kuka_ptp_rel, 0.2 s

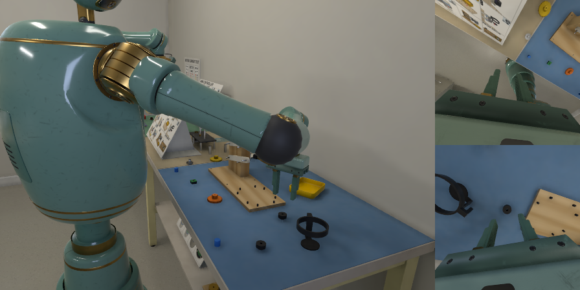R joints 56 58 -64 99 102 -103 -123, 447 -341 85, 0 0 -100, -22 98 0, 45. L joints 123 61 -111 118 139 -108 89, 393 286 300, 0 0 -100, 0 -100 0, 32. Torso joints 413. Base. Camera -234 -840 486, 61 73 -30, 77 -64 2

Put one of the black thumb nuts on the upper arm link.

R: PTP_REL {A1 -3.04, A2 -1.20, A3 -0.04, A4 -2.20, A5 -3.94, A6 3.80, A7 -2.60}
L: PTP_REL {A1 -0.02, A2 -0.04, A3 0.00, A4 -0.06, A5 0.00, A6 0.01, A7 -0.02}
